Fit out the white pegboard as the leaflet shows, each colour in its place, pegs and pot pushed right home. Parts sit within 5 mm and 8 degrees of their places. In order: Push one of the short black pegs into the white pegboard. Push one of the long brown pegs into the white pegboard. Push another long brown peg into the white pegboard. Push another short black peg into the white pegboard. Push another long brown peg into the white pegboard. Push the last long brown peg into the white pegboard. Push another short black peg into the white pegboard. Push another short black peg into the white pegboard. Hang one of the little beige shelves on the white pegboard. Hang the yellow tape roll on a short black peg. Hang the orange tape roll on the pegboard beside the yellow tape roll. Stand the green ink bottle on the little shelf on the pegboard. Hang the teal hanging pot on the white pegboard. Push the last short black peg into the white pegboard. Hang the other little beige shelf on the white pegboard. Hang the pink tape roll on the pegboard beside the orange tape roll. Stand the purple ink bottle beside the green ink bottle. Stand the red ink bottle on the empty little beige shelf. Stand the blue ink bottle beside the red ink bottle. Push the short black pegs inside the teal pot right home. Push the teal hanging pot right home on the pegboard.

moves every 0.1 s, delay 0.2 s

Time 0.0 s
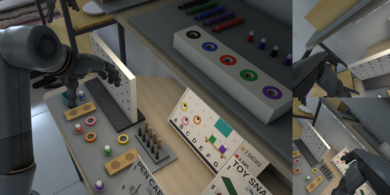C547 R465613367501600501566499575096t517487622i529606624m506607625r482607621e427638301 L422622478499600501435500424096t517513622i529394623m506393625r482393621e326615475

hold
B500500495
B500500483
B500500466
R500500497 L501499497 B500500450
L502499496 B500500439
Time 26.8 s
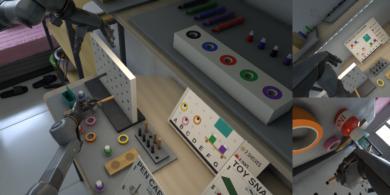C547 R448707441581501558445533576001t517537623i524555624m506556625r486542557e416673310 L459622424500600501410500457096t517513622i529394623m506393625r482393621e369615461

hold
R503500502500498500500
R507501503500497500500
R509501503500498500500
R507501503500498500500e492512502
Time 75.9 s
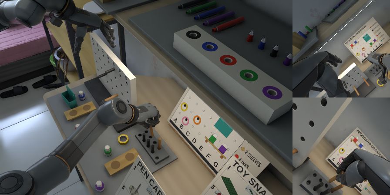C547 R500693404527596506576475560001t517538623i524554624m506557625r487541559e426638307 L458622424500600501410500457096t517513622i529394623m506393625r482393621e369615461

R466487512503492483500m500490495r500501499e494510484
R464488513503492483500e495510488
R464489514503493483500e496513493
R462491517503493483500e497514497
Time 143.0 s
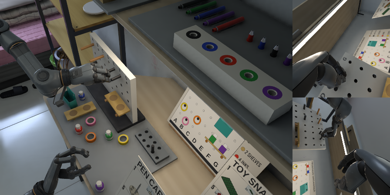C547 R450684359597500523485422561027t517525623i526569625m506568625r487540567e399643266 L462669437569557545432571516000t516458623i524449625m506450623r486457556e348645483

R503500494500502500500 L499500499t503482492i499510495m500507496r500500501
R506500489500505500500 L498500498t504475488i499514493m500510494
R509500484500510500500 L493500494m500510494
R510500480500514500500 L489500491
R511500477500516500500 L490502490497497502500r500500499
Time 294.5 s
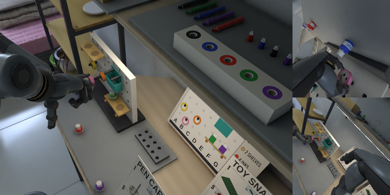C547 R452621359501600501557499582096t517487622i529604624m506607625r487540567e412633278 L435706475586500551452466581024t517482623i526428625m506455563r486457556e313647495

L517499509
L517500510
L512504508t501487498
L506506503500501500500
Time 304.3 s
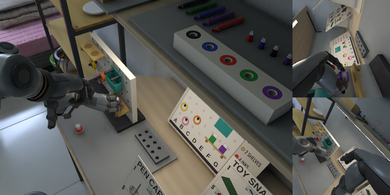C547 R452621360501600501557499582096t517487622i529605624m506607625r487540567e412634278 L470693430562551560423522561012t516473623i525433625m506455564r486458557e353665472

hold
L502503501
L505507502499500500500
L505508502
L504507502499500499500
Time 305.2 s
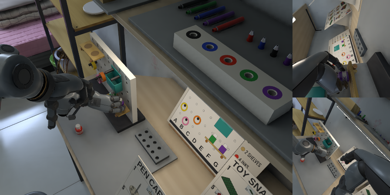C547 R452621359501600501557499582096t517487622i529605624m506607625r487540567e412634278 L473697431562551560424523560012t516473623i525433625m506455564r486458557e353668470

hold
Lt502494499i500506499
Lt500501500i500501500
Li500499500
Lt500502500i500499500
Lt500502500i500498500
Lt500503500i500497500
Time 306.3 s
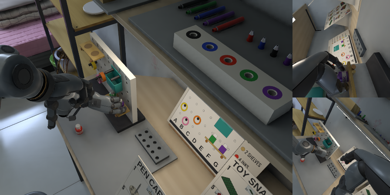C547 R452621359501600501557499582096t517487622i529605624m506607625r487540567e412634278 L473698431562551559424523560023t517480624i526426625m506456566r487458559e353668470

Lm500501505r500501505
Lm500501504
L497497496
L491490491
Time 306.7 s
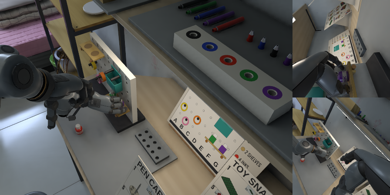C547 R452621359501600501557499582096t517487622i529605624m506607625r487540567e412634278 L473698431562551559424523560028t517484623i526423625m506456574r487460566e353668470

L486485487e499493505
L483483485499500501500
L478488487497500503500
L471496489495500506500
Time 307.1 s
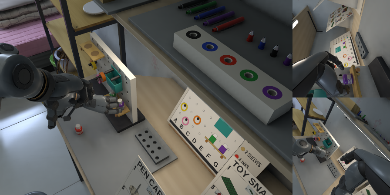C547 R452621359501600501557499582096t517487622i529605624m506607625r487540567e412633278 L467692426562551559424523560028t517485623i526423625m506457574r487460566e352666472

L464504491493500508500
L457510491492500509500e482502513
L453515491492500510500e479503513
L451518491492500510500e476506511
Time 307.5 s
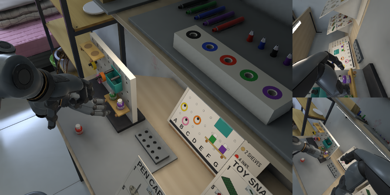C547 R452621359501600501557499582096t517487622i529605624m506607625r487540567e412634278 L452694421556563553422521558028t517485623i526423625m506457574r487460566e346666477

L455519492492499509500e476506510
L460521494492499509500
L471520497493500508500
L483518499495500506500
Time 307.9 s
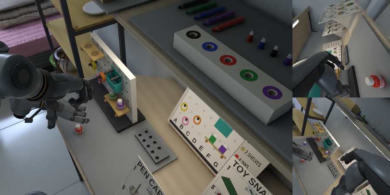C547 R451621359501600501557499582096t517487622i529605624m506607625r487540567e412634278 L434701418548575546419517556028t517485623i526423625m506457574r487460566e338668481

L492513499497500504500
L498506499
hold
L500500500
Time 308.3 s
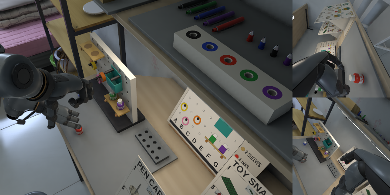C547 R452621360501600501557499582096t517487622i529605624m506607625r487540567e412634278 L427708417542581541418515555028t517485623i526423625m506457574r487460566e332670482

hold
L501505501
L502513501
L503519501501500500500
L503521501
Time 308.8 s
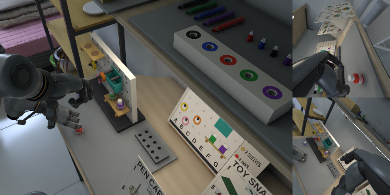C547 R451621359501600501557499582096t517487622i529605624m506607625r487540567e412634278 L427710417542581541418515555028t517485623i526423625m506457574r487460566e331671482

L503520501
L502518502
L501512501
hold
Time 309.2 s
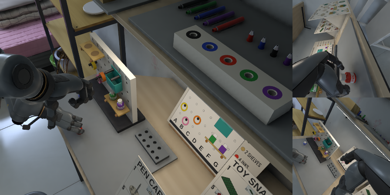C547 R452621359501600501557499582096t517487622i529605624m506607625r487540567e412634278 L428719418542581542418514556028t517485623i526423625m506457574r487460566e330675480

L500501500
hold
hold
Lt500495500i500505500
hold
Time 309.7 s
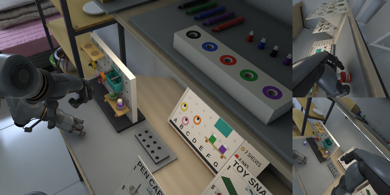C547 R452621359501600501557499582096t517487622i529605624m506607625r487540567e412634278 L429721418542581542418514556028t517485623i526423625m506457574r487460566e330676479

Lt500495500i500505500
Lt500496500i500505500
Lt500496500i500505500
Lt500496500i500505500
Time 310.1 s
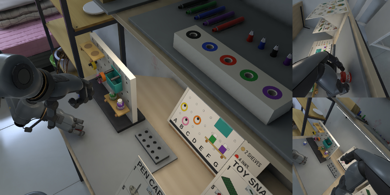C547 R452621359501600501557499582096t517487622i529605624m506607625r487540567e412634278 L429721418542581541418514556020t517479624i526429625m506457574r487460566e330676479

Lt500496500i500505500
Lt500496500i500505500
Lt500499499i500503499
Lt500494499i499507498m500500499r500500499
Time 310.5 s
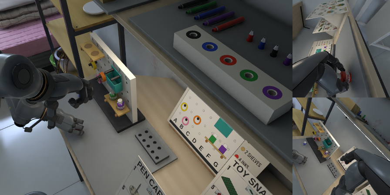C547 R452621359501600501557499582096t517487622i529605624m506607625r487540567e412634278 L429721418542581541418514556014t517476624i525434625m506457574r487460566e330676479

Lt501488497i499511496m500500497r500500497
Lt501486497i499512496
L500495501t502486497i499513496m500500497r500500497
L500485503m500500497r500500497e502490506
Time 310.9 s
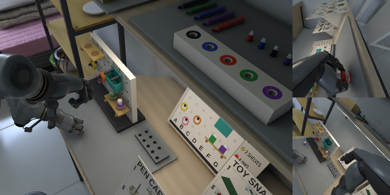C547 R452621359501600501557499582096t517487622i529605624m506607625r487540567e412634278 L429721418542581542418514556013t516476623i525436625m506456573r487460565e330676479

L500474511m500500497e500482512
L500465521m500500497r500500497e494476517
L500461529500500499500e489471519
L500458533t504486497m500500497r500499497
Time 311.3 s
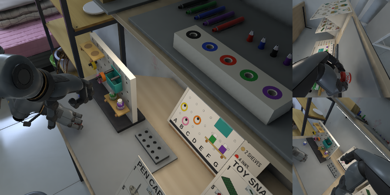C547 R452621359501600501557499582096t517487622i529605624m506607625r487540567e412634278 L429711423542581542418514556012t515475623i525436625m506456569r487460561e329669484

L499458534
L499458534
L500459533m500499498r500499498
L501460535501500499500
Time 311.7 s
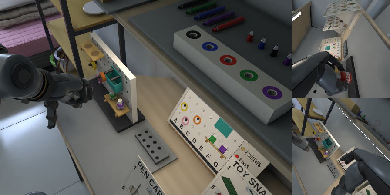C547 R452621360501600501557499582096t517487622i529605624m506607625r487540567e412634278 L429693438543580541418515556013t516475623i525436625m506456566r487459558e322654492

L501461537
L500461538
L501461538e480462503
L502462539
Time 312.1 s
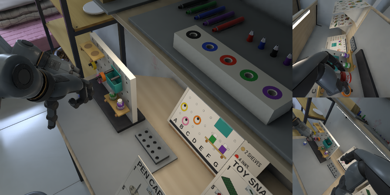C547 R452621360501600501557499582096t517487622i529605624m506607625r487540567e412634278 L429675454544579542419515556013t516475623i525436625m506455564r487458556e313638496

L503463541
L503466541501499499500
L506470541
L509477540
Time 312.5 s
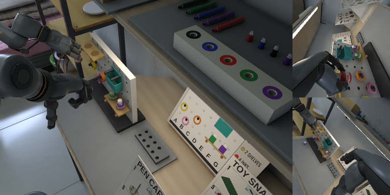C547 R451621359501600501557499582096t517487622i529605624m506607625r487540567e411633277 L431659471544579543419516556013t516475623i525436625m506455564r487458556e306625496

L511489532
L512501522
L509506512
L504504505
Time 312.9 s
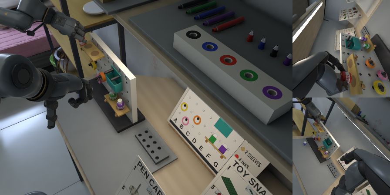C547 R451621360501600501557499582096t517487622i529605624m506607625r487540567e411633277 L435654485544579543418516556013t516475623i525436625m506455564r487458556e307623495

L500501501500500499500
hold
hold
L502502501501500498500
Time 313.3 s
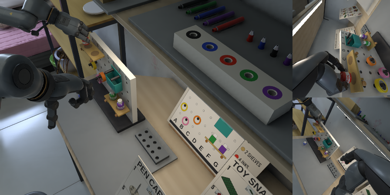C547 R452621359501600501557499582096t517487622i529605624m506607625r487540567e411633277 L436655486545578543419516556013t516475623i525436625m506455564r487458556e308624496

L504505502501500497500
L504507503500500497500
L503507502500500497500
L501506501
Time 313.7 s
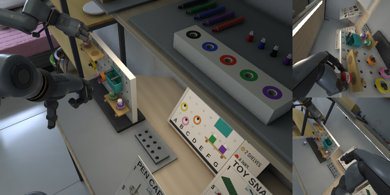C547 R452621360501600501557499582096t517487622i529605624m506607625r487540567e411633277 L438657487548577543419519556013t516475623i525436625m506455564r487458556e308625496

L500504500
L500502500
hold
hold
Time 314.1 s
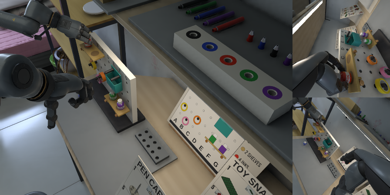C547 R451621360501600501557499582096t517487622i529605624m506607625r487540567e411633277 L438658487549576543419520556013t516475623i525436625m506455564r487458556e308627496

Lt502490498i499509497m500500499r500499500
Lt501497499i500503499m500500499r500499500
Lt500501500i500499500m500500501r500501500
Lt500501500i500499500m500500501r500501500
Lt500502500i500498500
Lt500502500i500498500
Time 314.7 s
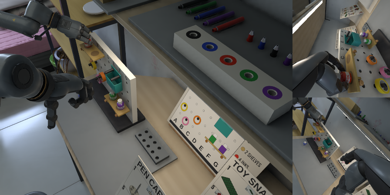C547 R452621360501600501557499582096t517487622i529605624m506607625r487540567e411633277 L438659487549576543419520556015t516477623i525434625m506455564r486458556e308627496

Lt500506500i500494500m500500501r500500502
Lt500507500i501490500m500501505r500501505
Lm500500506r500501507
Lm500500506r500502506
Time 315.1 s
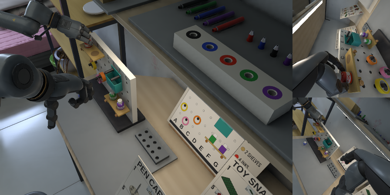C547 R452621360501600501557499582096t517487622i529605624m506607625r487540567e411633277 L438659487549576543419520556021t516480623i526430625m506455565r487458557e308627496

Lm500500506r500501505
hold
L499499499r500500502
L496492496t501500500
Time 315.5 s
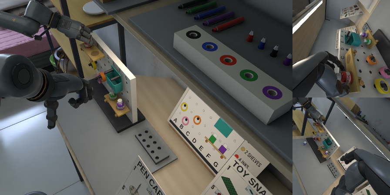C547 R452621360501600501557499582096t517487622i529605624m506607625r487540567e411633277 L438659487549576543419520556028t516485623i526423625m506456573r487460565e308627496

L493484493
L490478490
L488477488
L487488487500500501500
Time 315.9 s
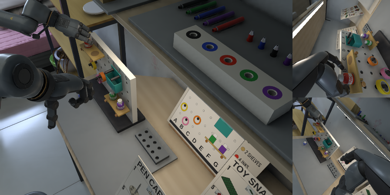C547 R452621360501600501557499582096t517487622i529605624m506607625r487540567e411633277 L436654485549576543419520556029t517485623i526423625m506456574r487460566e305624495

L486504486
L488523485499500502500
L490538485
L493547486499500502500
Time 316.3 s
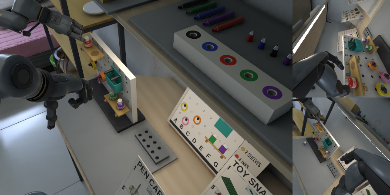C547 R451621359501600501557499582096t517487622i529605624m506607625r487540567e411633277 L430652479548576543419519556029t517485623i526423625m506456574r487460566e301622495

L494551486e503519501
L495551488500501502500
L495551490499501502500
L495552490
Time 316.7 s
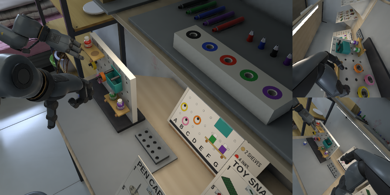C547 R452621360501600501557499582096t517487622i529605624m506607625r487540567e412634278 L427672473546578542419517556029t517485623i526423625m506456574r487460566e301631496

L494552490499500501500
L493549490500500502500
L494545490500500502500
L496536491499500502500
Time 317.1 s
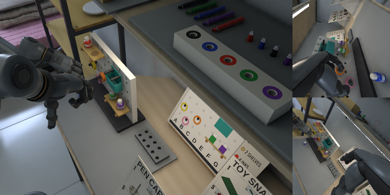C547 R452621360501600501557499582096t517487622i529605624m506607625r487540567e412634278 L424695469544580541419516556029t517485623i526423625m506456574r487460566e302645495

L497525495
L499513498
hold
hold
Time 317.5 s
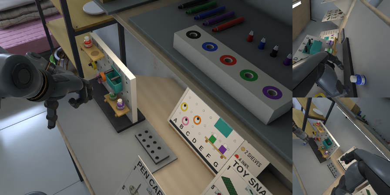C547 R452621359501600501557499582096t517487622i529605624m506607625r487540567e412634278 L423708466542581541418515556029t517485623i526423625m506456574r487460566e303652494

hold
hold
L499507501
L499514502
L500518503
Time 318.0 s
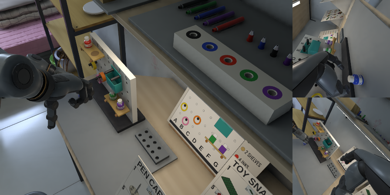C547 R452621359501600501557499582096t517487622i529605624m506607625r487540567e412634278 L423709466542581541418515556029t517485623i526423625m506456574r487460566e303653494

L501518503
L501517503501500500500
L502514502
L501508501
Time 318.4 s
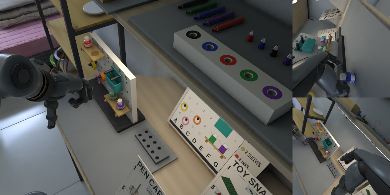C547 R452621360501600501557499582096t517487622i529605624m506607625r487540567e412634278 L423717467542581541418515556029t517485623i526423625m506456574r487460566e303657492

hold
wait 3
Lt500495500i500505500
hold
Lt500495500
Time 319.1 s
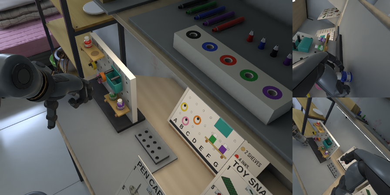C547 R452621359501600501557499582096t517487622i529605624m506607625r487540567e412634278 L423720467542581541418514556029t517485623i526423625m506456574r487460566e303660492

Lt500496500i500504500
Lt500496500i500504500
Li500504500
Lt500496500i500504500
